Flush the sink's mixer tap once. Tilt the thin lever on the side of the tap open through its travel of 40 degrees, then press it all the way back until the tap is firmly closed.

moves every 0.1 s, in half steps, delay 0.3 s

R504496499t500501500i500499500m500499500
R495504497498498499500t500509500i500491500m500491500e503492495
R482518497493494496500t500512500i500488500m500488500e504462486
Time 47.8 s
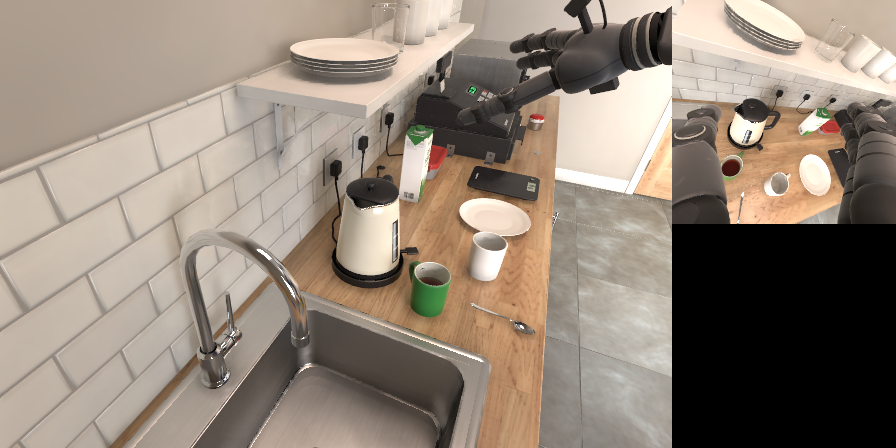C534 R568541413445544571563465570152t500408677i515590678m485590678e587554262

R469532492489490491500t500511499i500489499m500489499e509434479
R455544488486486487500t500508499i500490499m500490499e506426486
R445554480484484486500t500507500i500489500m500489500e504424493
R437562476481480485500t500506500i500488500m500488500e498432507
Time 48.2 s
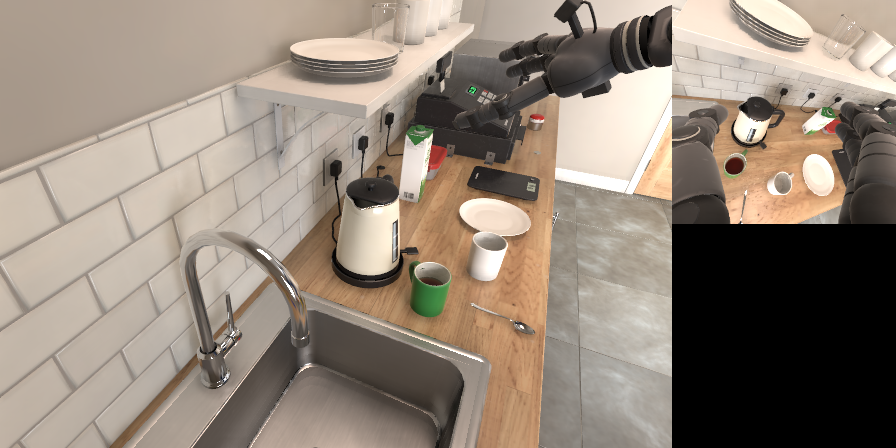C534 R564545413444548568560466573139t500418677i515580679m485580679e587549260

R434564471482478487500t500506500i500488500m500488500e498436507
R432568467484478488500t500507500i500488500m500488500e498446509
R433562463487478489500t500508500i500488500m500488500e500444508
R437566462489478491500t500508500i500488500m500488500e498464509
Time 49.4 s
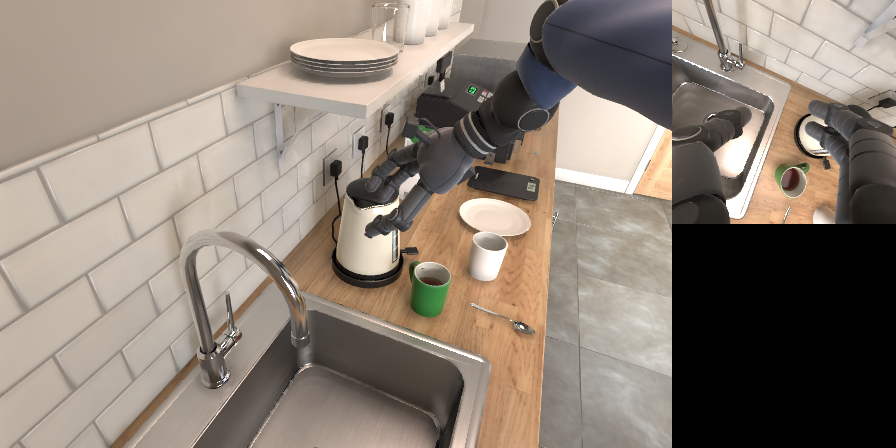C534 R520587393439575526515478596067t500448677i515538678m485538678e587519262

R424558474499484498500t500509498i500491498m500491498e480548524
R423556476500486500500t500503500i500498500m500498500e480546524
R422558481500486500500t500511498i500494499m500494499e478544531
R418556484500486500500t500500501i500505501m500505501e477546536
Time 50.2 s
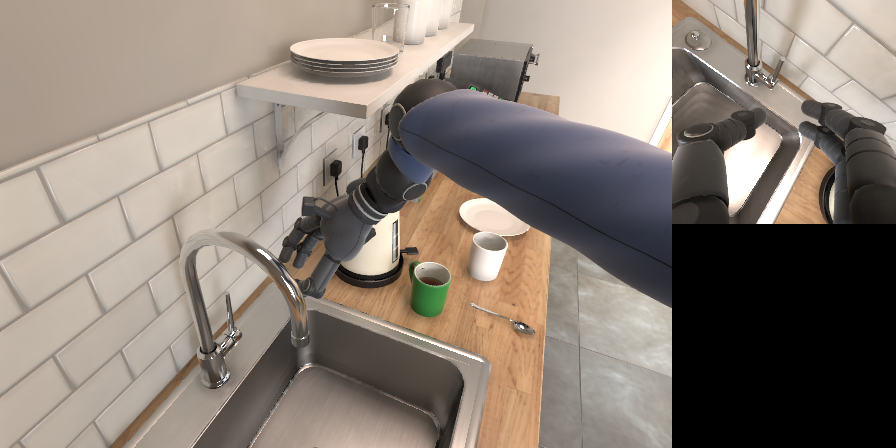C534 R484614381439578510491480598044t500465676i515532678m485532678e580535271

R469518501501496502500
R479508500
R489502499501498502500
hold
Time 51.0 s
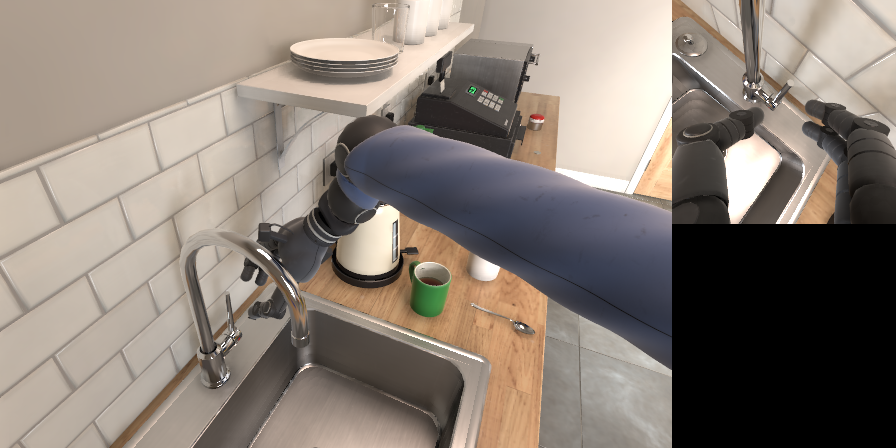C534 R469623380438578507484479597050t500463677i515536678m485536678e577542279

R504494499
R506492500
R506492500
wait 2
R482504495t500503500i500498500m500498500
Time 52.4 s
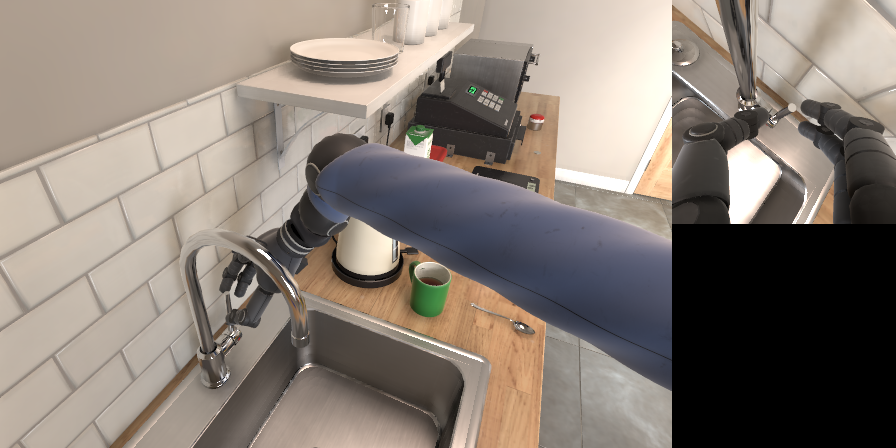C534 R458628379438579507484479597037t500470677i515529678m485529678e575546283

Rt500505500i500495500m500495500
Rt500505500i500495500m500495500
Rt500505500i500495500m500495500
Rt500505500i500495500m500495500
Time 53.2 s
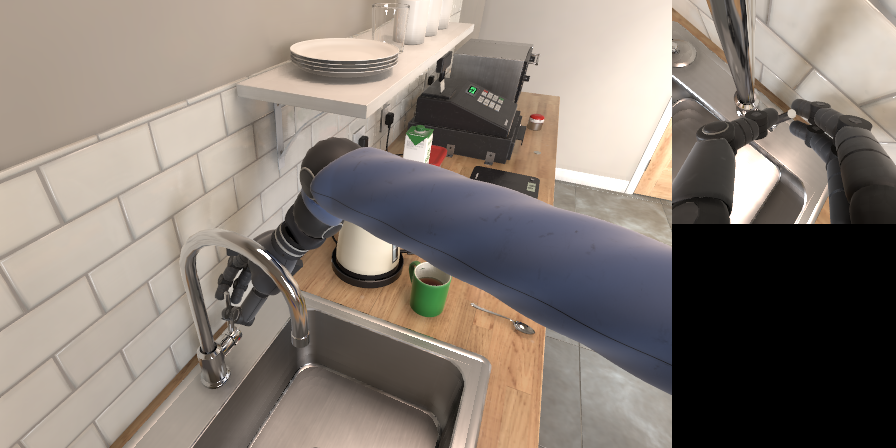C534 R457629379439579508484478596013t500482677i515518678m485518678e575547284

Ri500495500m500495500
Ri500495500m500495500
Rt500505499i500497499m500498499
R507496496501500502500t500510496i500495497m500496497
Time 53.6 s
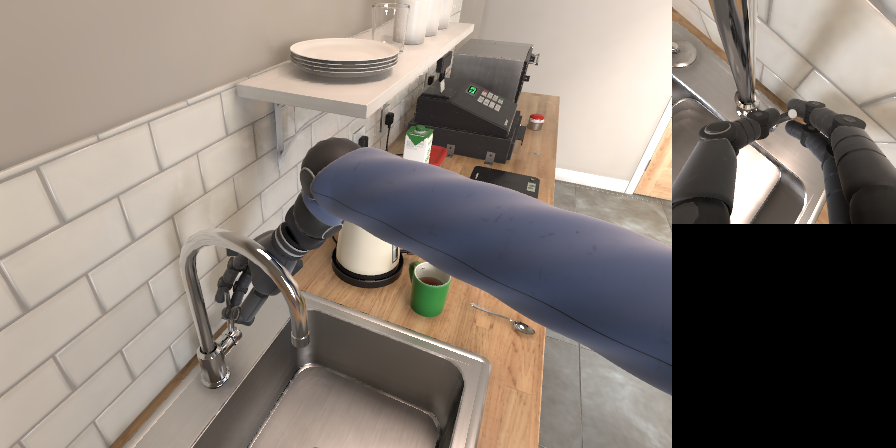C534 R457629379439579508484478596006t500483677i515512678m485512678e575547284

R511496495501500504500t500510496i500495497m500496497
R519498493505500509500t500510496i500492496m500495498
R528500488506500513500t500510496i500488495m500494498e518516462
R535504484509502516500t500511495i500487494m500492497
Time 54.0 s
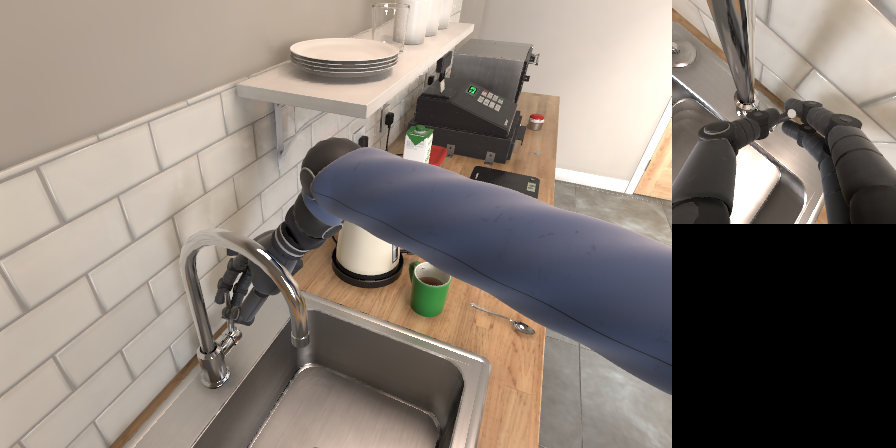C534 R457629379438578508484478596002t500485676i515510678m485507677e575547283

R537508483509502518500t500513495i500485494m500490496
R537514483510500520500t500515493i500485493m500489495
R535518484510500520500t500517492i500484492m500488494
R534520486509502518500t500517492i500485493
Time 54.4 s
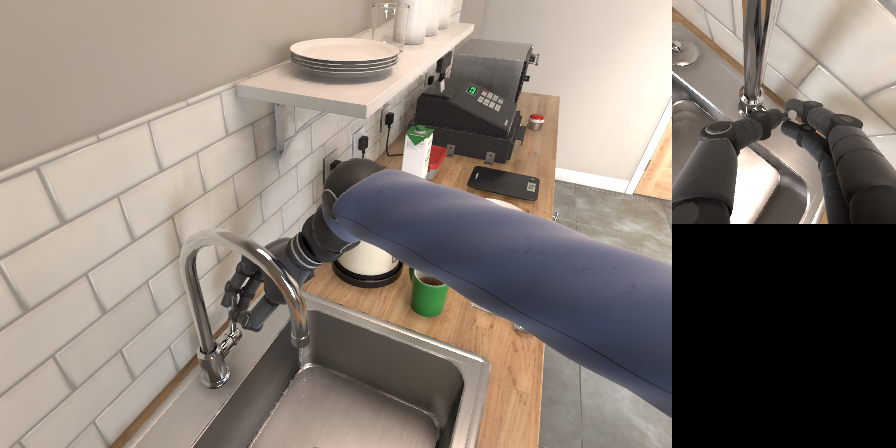C534 R461630377432572511487473595000t500487675i515510678m485507677e579549274

R529518492509502516500t500516492m500493497
R524514495508502512500
R518510497505500509500i500487494
R515506500
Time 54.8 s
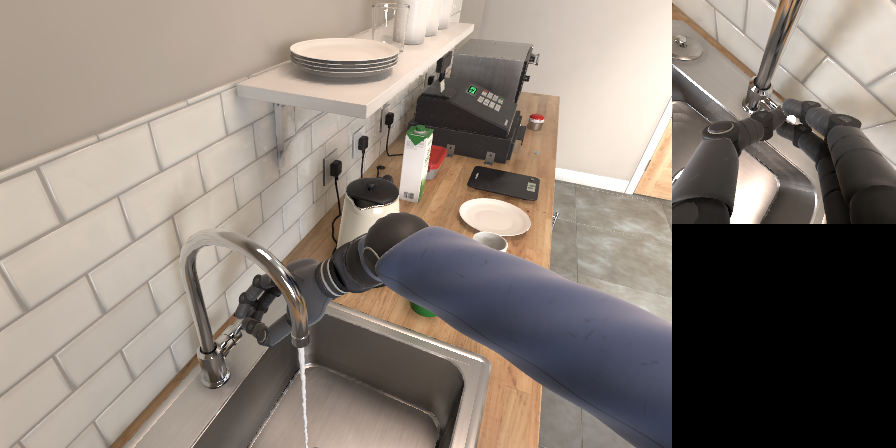C534 R467633373423561515490466593000t500490674i515507677m485500674e587557263

hold
R515504502
hold
R513504502500502500500
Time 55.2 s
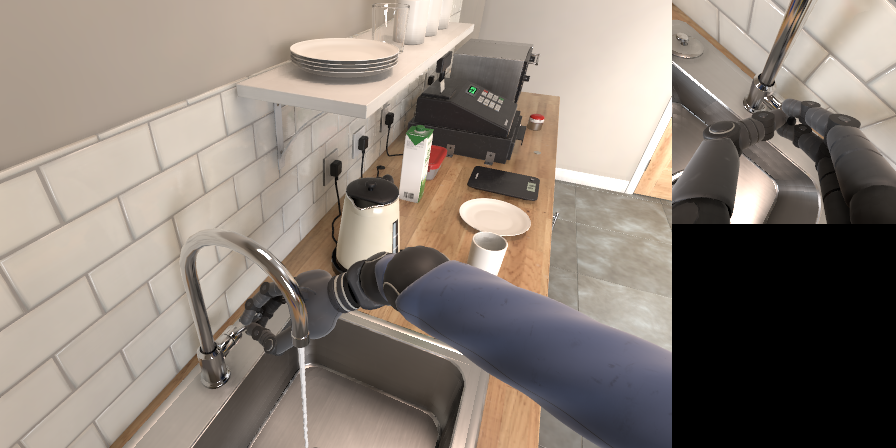C534 R469635372419556516492462592000t500491674i515507677m485501674e590560259

Ri500485493m500492496
hold
R511502503499502498500
R508498506498502494500
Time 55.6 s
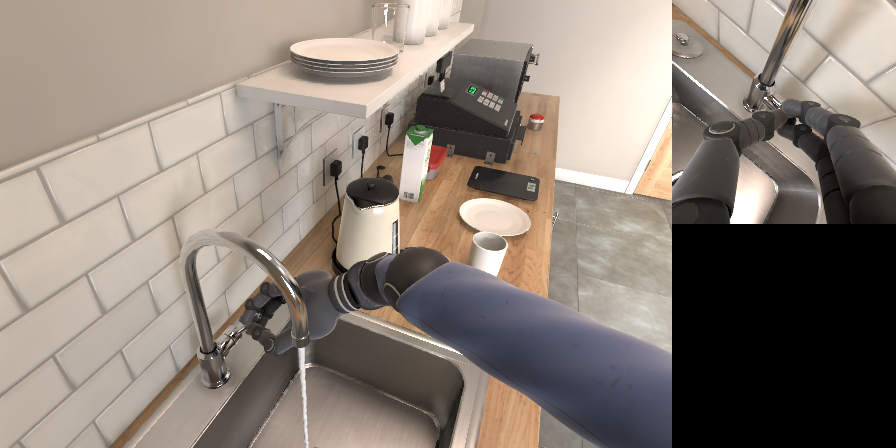C534 R469635372418555516493462592000t500491674i515507677m485501674e590560259

R500490508495502491500
R489482513492502488500
R480474518491500484500t500516492i500488494e461472553
R473472522491500482500m500494497e455466563
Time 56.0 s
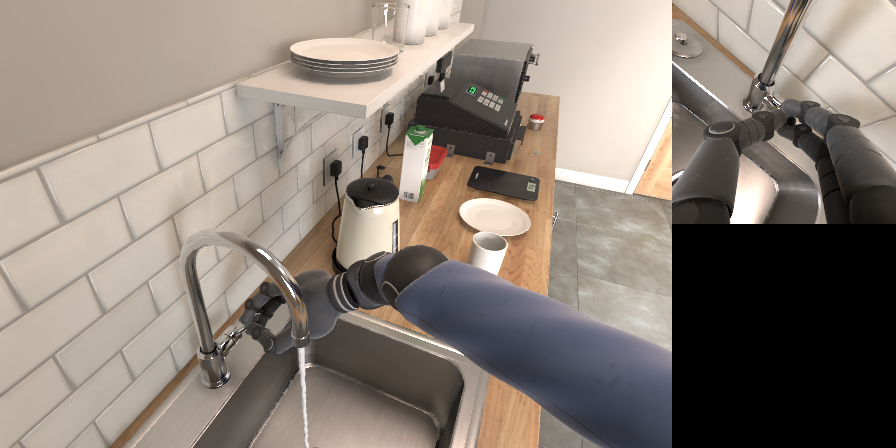C534 R469635372419557517492462592000t500491674i515506677m485501674e590560259

R471474523491500482500e455464569
R473478522493500481500e459472568
R473480520493500483500
R476484519492500488500
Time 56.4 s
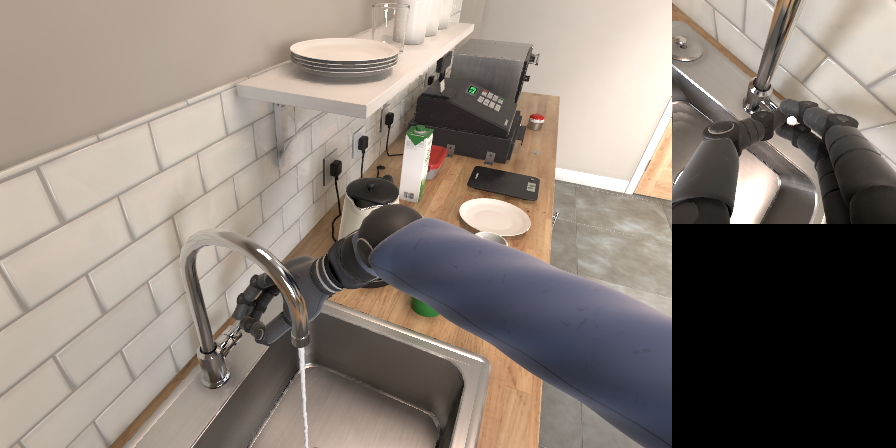C534 R465632374426566513489469594000t500490674i515504676m485499674e584554267

R478486519493500491500
R482488518496500495500
R485490515
R487490514
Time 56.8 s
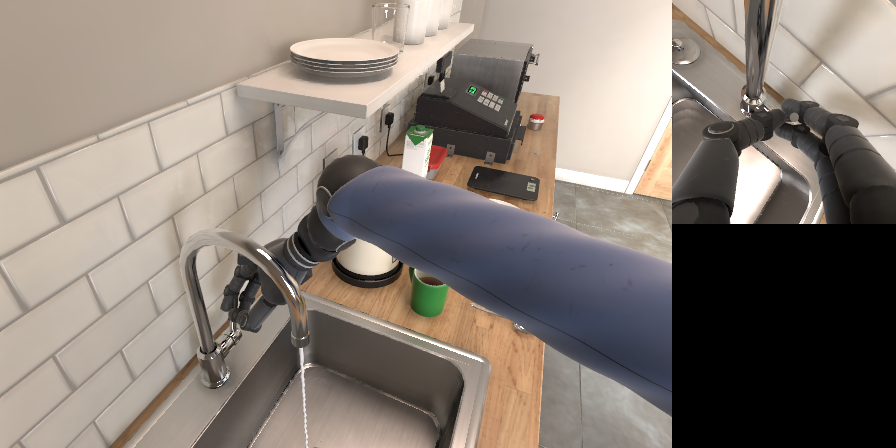C534 R460630377436577509485477596000t500490674i515506678m485498672e577548279

R491492511
hold
hold
hold
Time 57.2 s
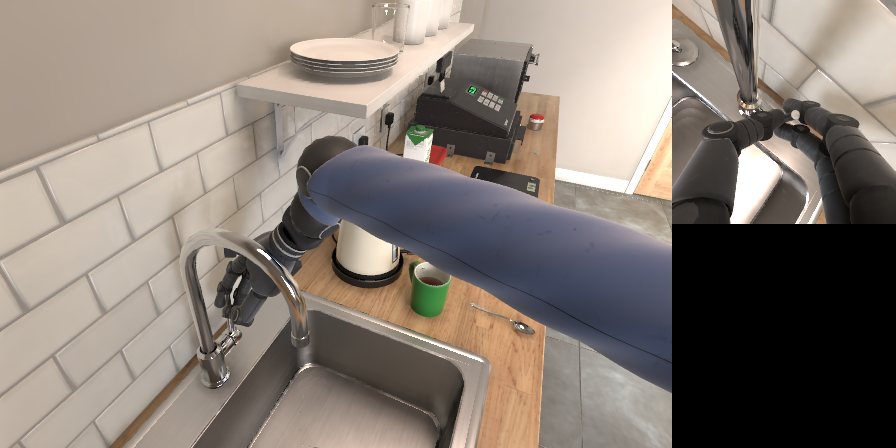C534 R457629378440580507484479597000t500489674i515508679m485497672e574546285

R502496499500500500500
hold
hold
hold
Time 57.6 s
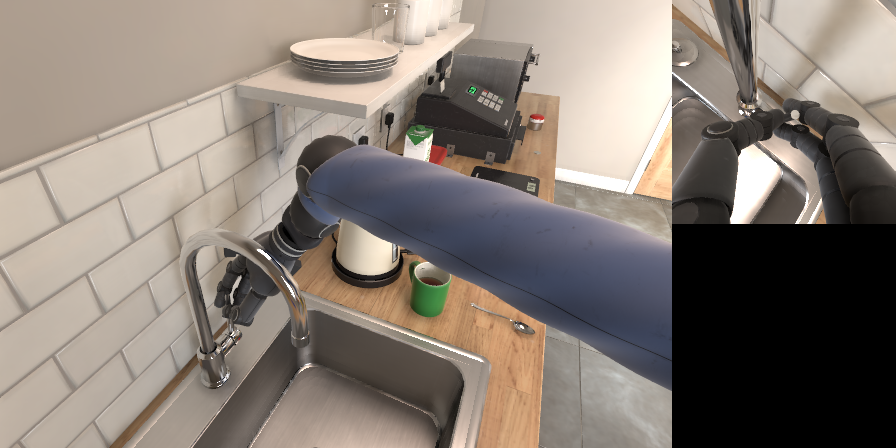C534 R457629378440580507484480597000t500489674i515508679m485497672e574546285

R503494497500500500500
hold
hold
hold
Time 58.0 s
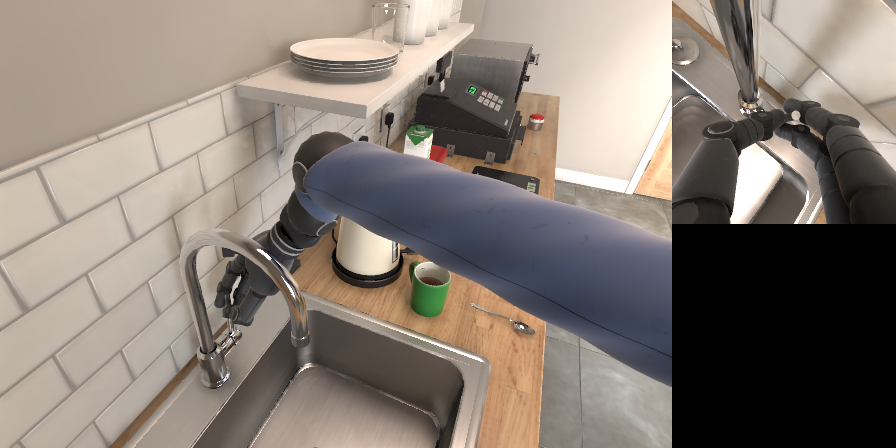C534 R457629378442581506483480597000t500490674i515508679m485498672e574546286

R503494497500500500500
hold
hold
Ri500484492
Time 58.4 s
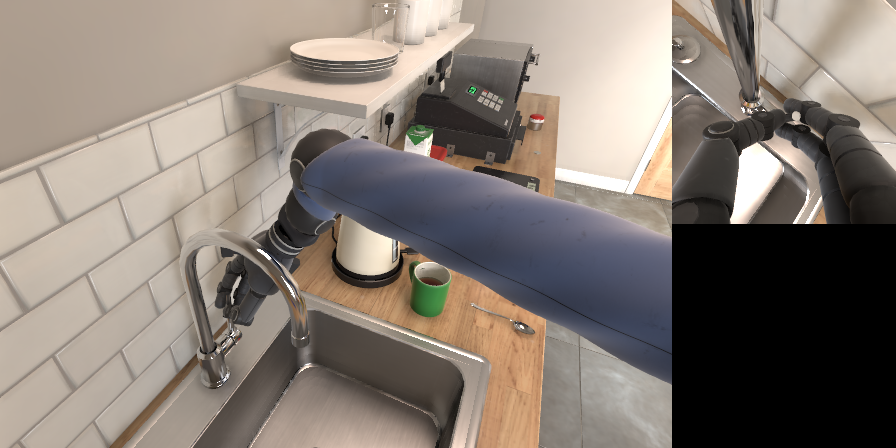C534 R457629378443582506483481597000t500491674i515508679m485499673e574545286

Rt500515493
R497494505502500508500t500501502i500499500m500509506
R493494512502502516500t500461512i500532508m500550514
R494494514502502514500t500429506i500575502m500580509
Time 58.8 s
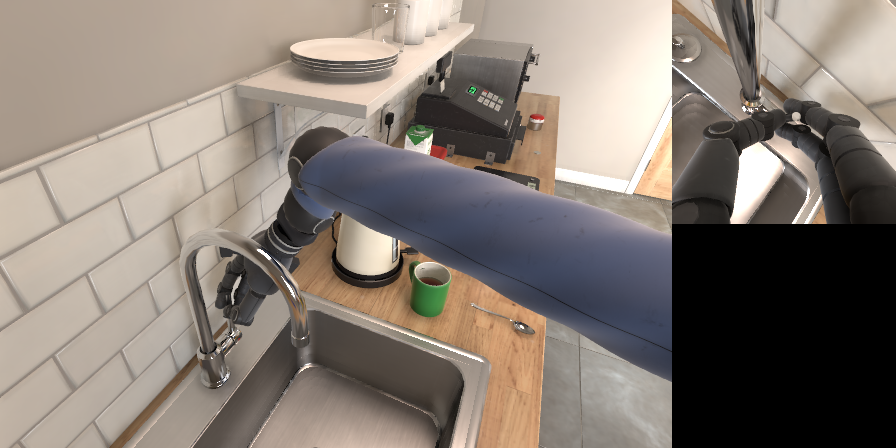C534 R458629378444583506482481597000t500491674i515508679m485499673e573545286

R492494509t500428499i500568500m500592505
Ri500546494m500589495
Rt500478493i500522493m500534491
Rt500490496i500518493m500509496
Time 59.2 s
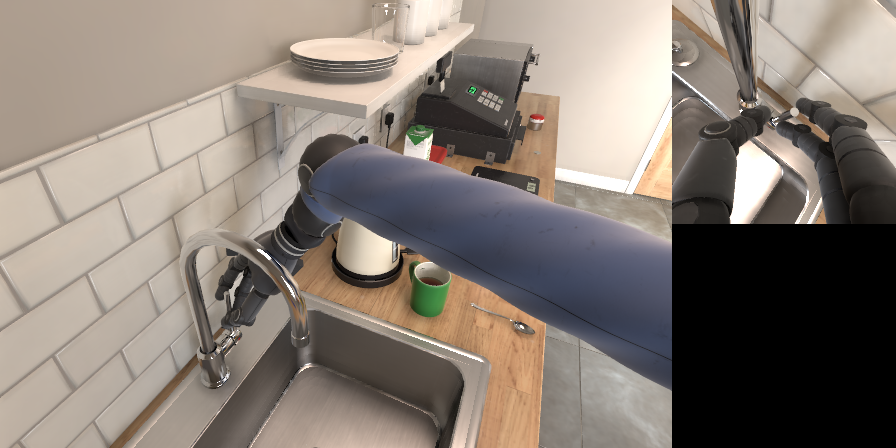C534 R458629379440580507484480597046t500456686i515539687m485510679e574546285

Ri500521492m500498501
Ri500522491
R505494503t500501500i500523491
R509492502t500501500i500523490
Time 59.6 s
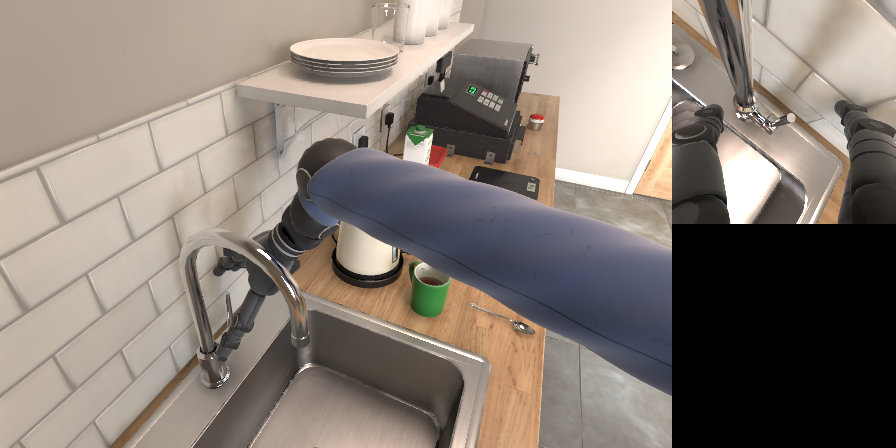C534 R456629379439579508485479597152t500409677i515576683m485593677e574547284

R513492501i500522491
R521486500i500518492
R529482500
R546474499i500496502
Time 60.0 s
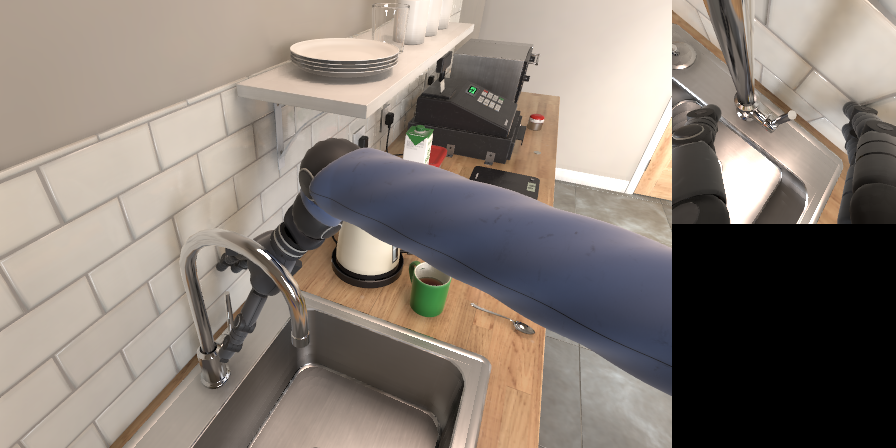C534 R457629379439579508485479597152t500408677i515588679m485591678e575547284

R560470499i500488506
R577464499i500487506e509486474
R589464499e509478474
R596464502
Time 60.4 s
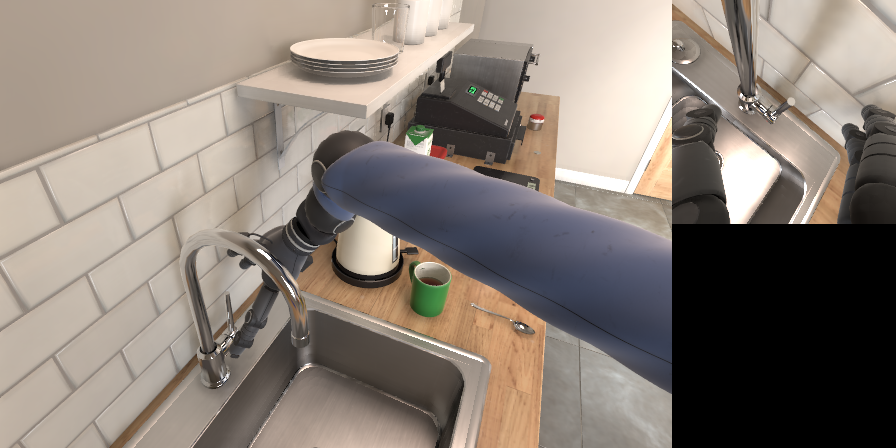C534 R463626380438578507485479597152t500408676i515604672m485591678e576546281

R596468500
R587470500
R575476499
R556482499e501488496
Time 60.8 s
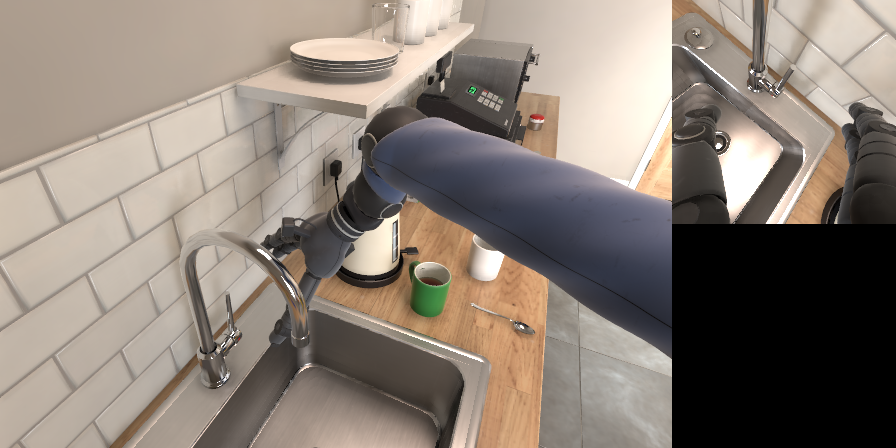C534 R481619380438578508485478596152t500408676i515592678m485591678e579542273

R541486499e500488500
R524490497e499494502
Re497502505
hold
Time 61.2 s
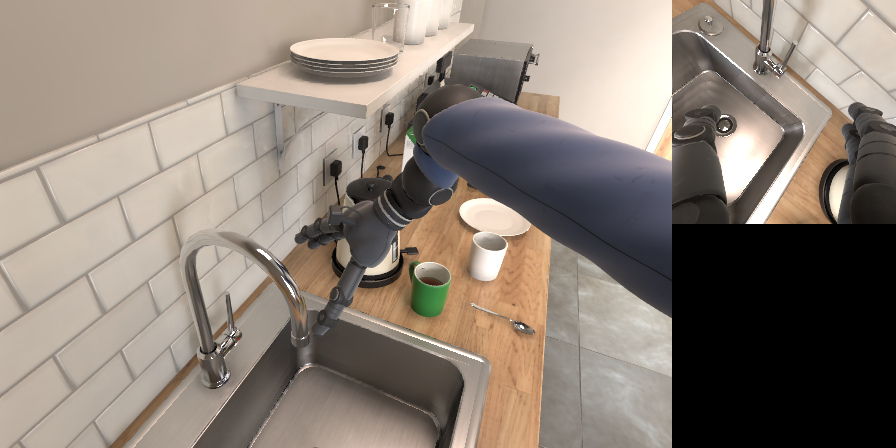C534 R496615380438578508485479596152t500408676i515591678m485591678e581539269

hold
R504496499
hold
hold
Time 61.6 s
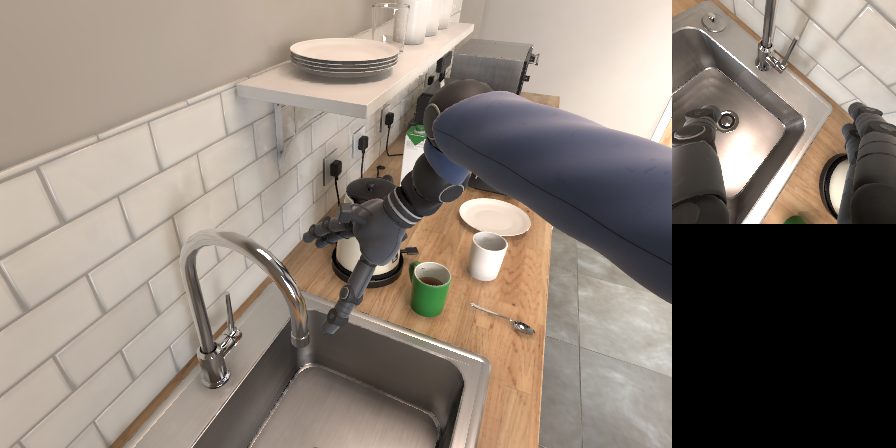C534 R499614380438578507485479597152t500408676i515591678m485591678e582537269

hold
hold
hold
hold
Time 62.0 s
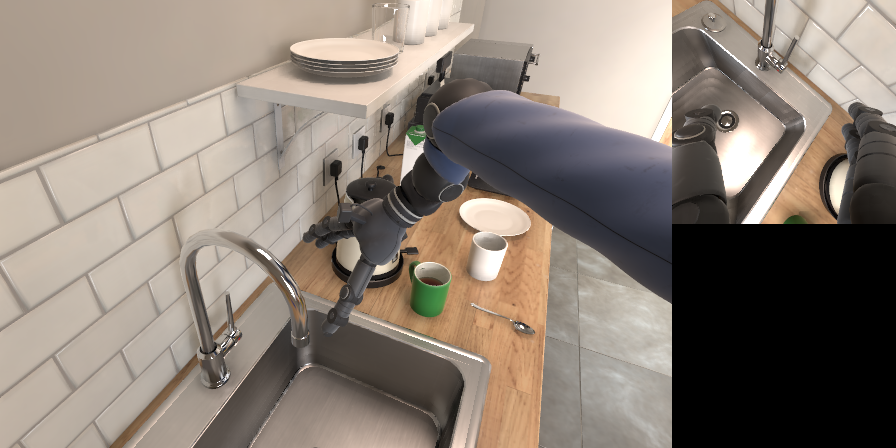C534 R499614380439579507485479597152t500408676i515591678m485591678e582537269

hold
hold
hold
hold
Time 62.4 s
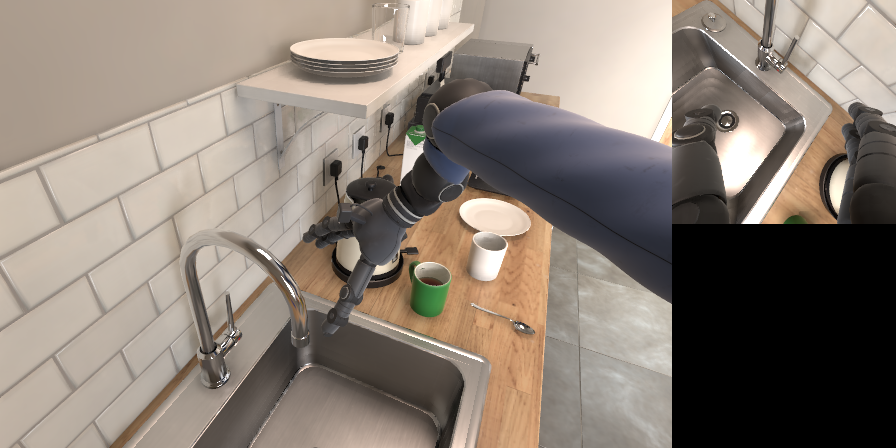C534 R499614380439579507485479597152t500408676i515591678m485591678e582537269

hold
hold
hold
hold
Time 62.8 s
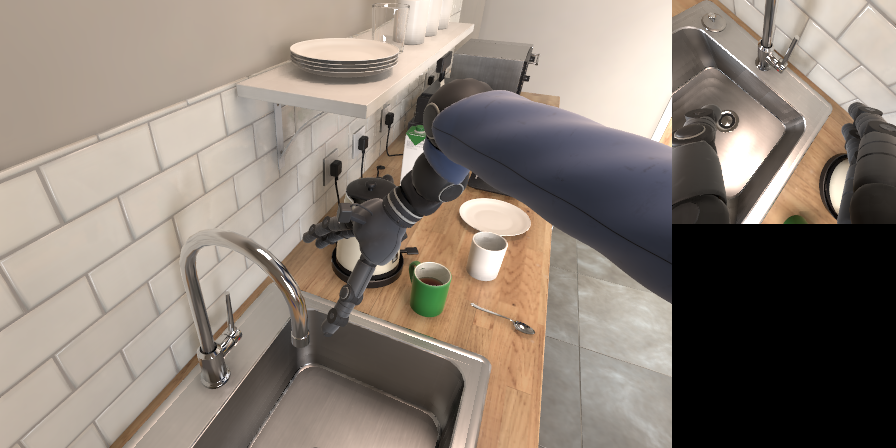C534 R499614380439579507485479597152t500408676i515591678m485591678e582537269

done
